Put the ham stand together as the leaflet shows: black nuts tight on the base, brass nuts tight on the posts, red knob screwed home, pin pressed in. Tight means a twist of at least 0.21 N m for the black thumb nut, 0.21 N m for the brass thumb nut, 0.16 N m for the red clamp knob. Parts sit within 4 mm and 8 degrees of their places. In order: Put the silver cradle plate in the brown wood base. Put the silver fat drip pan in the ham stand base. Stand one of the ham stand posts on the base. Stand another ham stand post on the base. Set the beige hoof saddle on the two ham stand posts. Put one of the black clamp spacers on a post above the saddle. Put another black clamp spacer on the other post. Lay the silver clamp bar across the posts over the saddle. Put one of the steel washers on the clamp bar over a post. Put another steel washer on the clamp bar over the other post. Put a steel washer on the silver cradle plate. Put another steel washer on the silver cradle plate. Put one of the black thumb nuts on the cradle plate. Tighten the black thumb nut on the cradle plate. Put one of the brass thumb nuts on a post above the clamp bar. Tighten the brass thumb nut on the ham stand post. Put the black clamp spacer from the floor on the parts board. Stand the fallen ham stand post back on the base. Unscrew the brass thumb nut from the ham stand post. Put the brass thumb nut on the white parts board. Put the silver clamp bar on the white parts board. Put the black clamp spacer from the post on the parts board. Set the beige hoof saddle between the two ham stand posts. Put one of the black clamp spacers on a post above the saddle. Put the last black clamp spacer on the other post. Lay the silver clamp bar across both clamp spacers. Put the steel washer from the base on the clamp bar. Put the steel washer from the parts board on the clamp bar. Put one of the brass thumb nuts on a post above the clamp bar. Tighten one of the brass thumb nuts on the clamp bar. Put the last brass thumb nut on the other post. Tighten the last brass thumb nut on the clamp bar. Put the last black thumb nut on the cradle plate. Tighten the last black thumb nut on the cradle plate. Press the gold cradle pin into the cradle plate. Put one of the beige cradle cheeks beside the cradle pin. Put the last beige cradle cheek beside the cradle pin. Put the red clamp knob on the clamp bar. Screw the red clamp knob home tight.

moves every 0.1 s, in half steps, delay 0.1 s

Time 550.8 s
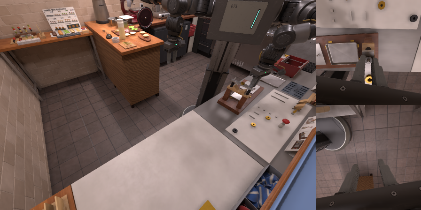C546 R522604448500600500428500431042e486521494 L646627414501600500409500459014e694533388

L500508500
L500508500
hold
L500500500
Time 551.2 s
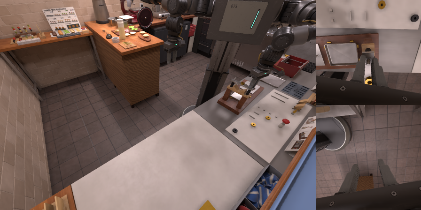C546 R521604448500600500428500431042e486521494 L646629414500600500409500459013e694535387

hold
hold
hold
hold
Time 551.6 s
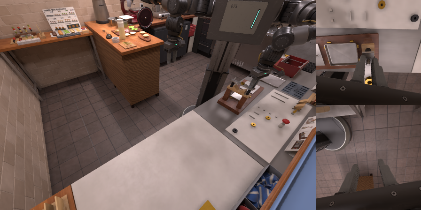C546 R521604448500600500428500431042e486521494 L646629414500600500409500459013e694535387

L502500501
L502500501500500500514
hold
hold
hold
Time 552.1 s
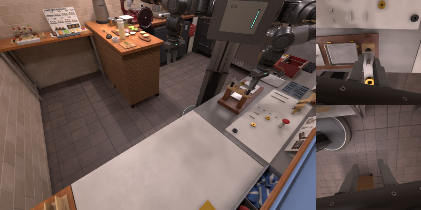C546 R521604448500600500428500431042e486521494 L646629414500600500409500459027e694535387

L500496500
L500482500
L501464498500498500516e506460502
L503446488499492502500e514442508
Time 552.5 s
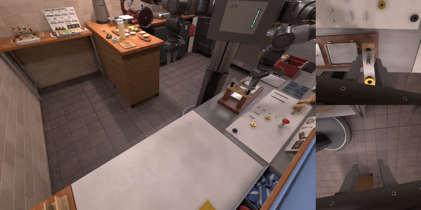C546 R521604448500600500428500431042e486521494 L646628414500600500409500459028e694534388

L508446475500484500500
L516484450500470500500
L523530429500460500500
L525572424502456501500
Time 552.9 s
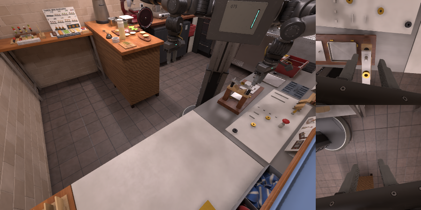C546 R521604448500600500428500431042e486521494 L647619409500600499413500450044e699525389

L521586429500460500500
L520592437500464500500
L515594441497466501500e512566498
L516596446497468501500e506562500
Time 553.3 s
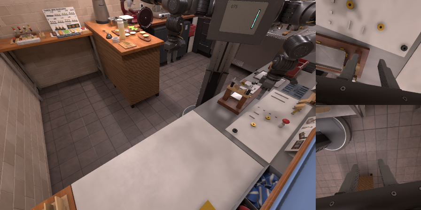C546 R522604448500600500428500431042e486521494 L652635395500600501430501428044e705538388

L515596448497468501500
L516600446499470502500
L514598450499472502500
L513596458500476500500
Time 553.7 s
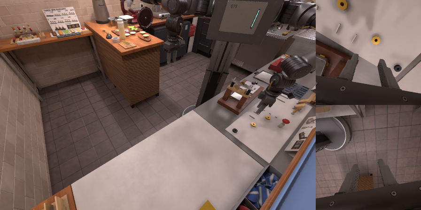C546 R521604448500600500428500431042e486521494 L655653385500600500447500415044e706550388

L508586469498482499500
L502566484497490501500
L500544496497496501500
L500522500
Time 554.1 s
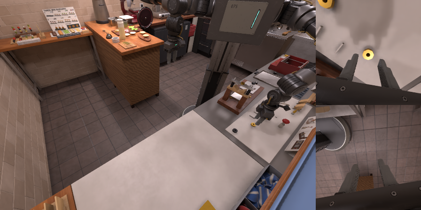C546 R522604448500600500428500431042e486521494 L657670378500600500459500409044e704562390

L500508500
hold
hold
hold
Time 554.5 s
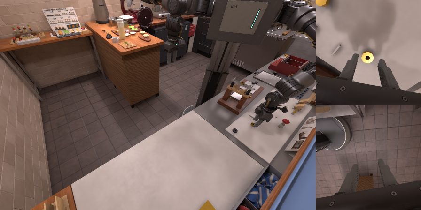C546 R521604448500600500428500431042e486521494 L657673378500600500459499409044e703564390

hold
L499512502
L500526504
L500534504501500498500
L499530502e483516504
L500520500
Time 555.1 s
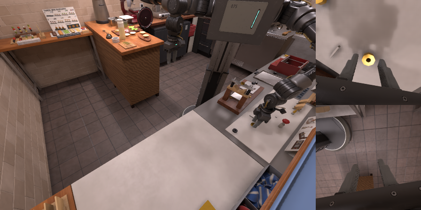C546 R522604448500600500428500431042e486521494 L657677378500600500459500409044e702567391

hold
hold
L499498502500500500460
L500498500500500500460
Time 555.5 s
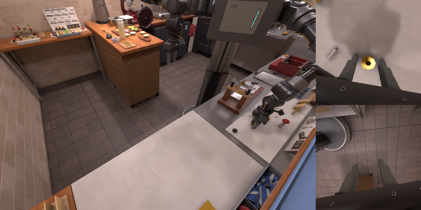C546 R521604448500600500428500431042e486521494 L657679378501600500459500409044e700568391

L498500499500500500460
L500500500500500500463
hold
hold
L500500500
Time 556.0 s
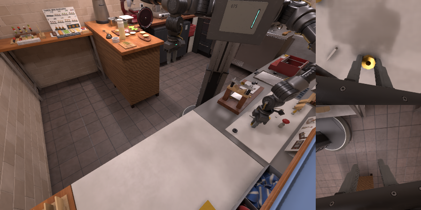C546 R521604448500600500428500431042e486521494 L657679378501600500459500409026e700568391

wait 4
L500480500
L497458501500498500500
L484428507499492502500
L469412518502486501500
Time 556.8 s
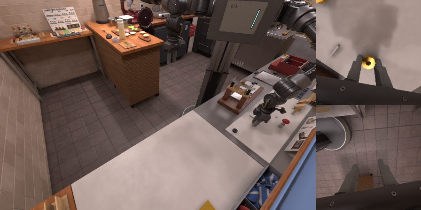C546 R521604448500600500428500431042e486521494 L656674378500600500460500408026e701566391

L454396527500480500500e490438487
L448394537501476498500e477438488
L448394543501472498500e471440490
L454396548503470499500e473444493
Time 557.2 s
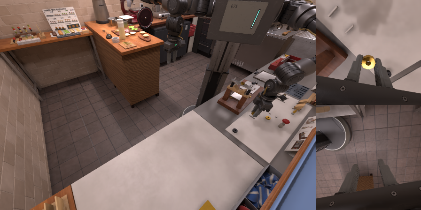C546 R522604448500600500428500431042e486521494 L648654384500600499473499404026e701555388

L463394554502468501500e476438495
L471394560500468500500e476416496
L481396566500468500500e476400501
L491402574501466498500e476400505
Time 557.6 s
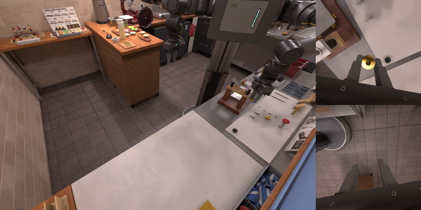C546 R521604448500600500428500431042e486520494 L641636393500600499491499400026e696542387

L502418583503464499500e484424508
L513440585503464499500e485436509
L516478565503472499500e484458508
L512506539503484499500e486486503
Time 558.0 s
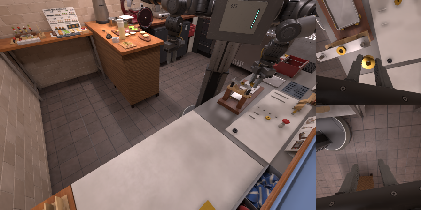C546 R521604448500600500428500431042e486521494 L641619410500600499517499402026e693526388

L507516516e491504501
hold
L500502500
hold
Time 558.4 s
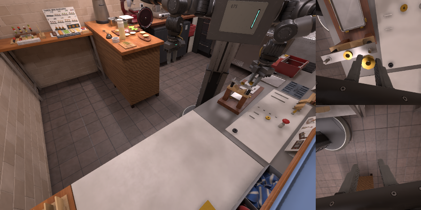C546 R521604448500600500428500431042e486521494 L643621413500600500522500402026e691524389

hold
hold
L512504503
L522506505
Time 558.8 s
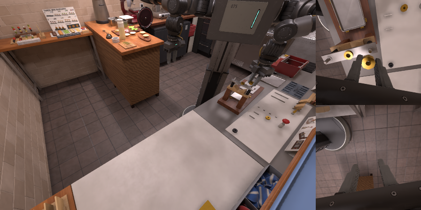C546 R521604448500600500428500431042e486521494 L643621413500600500522500402026e691524389

L526510506
L519508506
L510506502
hold
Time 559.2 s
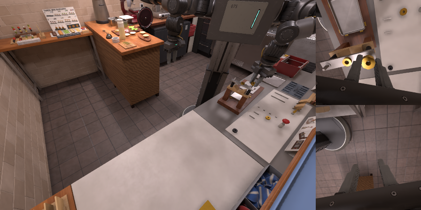C546 R522604448500600500428500431042e486521494 L647623414500600500522500402026e694526389

hold
hold
hold
L500500500
